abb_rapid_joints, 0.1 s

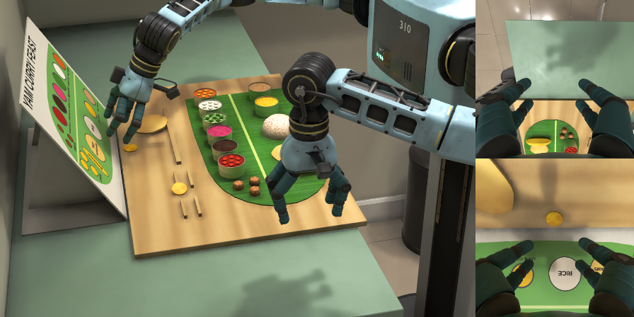R joints 92 39 -94 83 68 -71 -32, 644 -216 70, 47 -8 -88, 17 99 0, 62, tips 18 -36 121, 19 42 128, -19 40 125, -19 -42 127. L joints 90 65 -76 108 94 -103 -146, 449 290 129, 0 0 -100, 99 -17 0, 69, tips 18 43 131, 19 -43 131, -19 -43 131, -19 42 131. Torso joints 662. Base. Camera 911 1238 843, -29 -81 -51, -93 36 -3
T_ROB_R: MoveAbsJ [92.4,39.4,-94.2,83.3,68.2,-71.5,-31.9], vmax, fine, tool0;
T_ROB_R: g_MoveTo 62.1;
T_ROB_R: Set_thumb [18.2,-36.2,121.3];
T_ROB_R: Set_index [18.6,42.1,127.6];
T_ROB_R: Set_middle [-18.6,39.7,124.7];
T_ROB_R: Set_ring [-18.6,-41.6,126.9];
T_ROB_L: MoveAbsJ [90.5,64.7,-76.3,107.9,94.1,-103.3,-146.2], vmax, fine, tool0;
T_ROB_L: g_MoveTo 69.3;
T_ROB_L: Set_thumb [18.2,42.8,131.2];
T_ROB_L: Set_index [18.6,-42.7,131.4];
T_ROB_L: Set_middle [-18.6,-42.8,131.0];
T_ROB_L: Set_ring [-18.6,42.3,130.9];
Set_torso [662.4];
Set_base [0.0,0.0,0.0];

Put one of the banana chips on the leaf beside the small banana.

T_ROB_R: MoveAbsJ [90.8,39.3,-94.7,83.1,67.0,-70.0,-31.2], vmax, fine, tool0;
T_ROB_R: g_MoveTo 38.3;
T_ROB_R: Set_thumb [18.4,-25.7,110.4];
T_ROB_R: Set_index [18.6,27.4,111.9];
T_ROB_R: Set_middle [-18.6,27.0,111.1];
T_ROB_R: Set_ring [-18.6,-27.4,111.7];
T_ROB_L: g_MoveTo 69.5;
T_ROB_L: Set_index [18.6,-43.0,131.3];
T_ROB_L: Set_middle [-18.6,-43.3,130.9];
T_ROB_L: Set_ring [-18.6,43.3,130.8];
Set_base [-0.1,0.0,0.0];
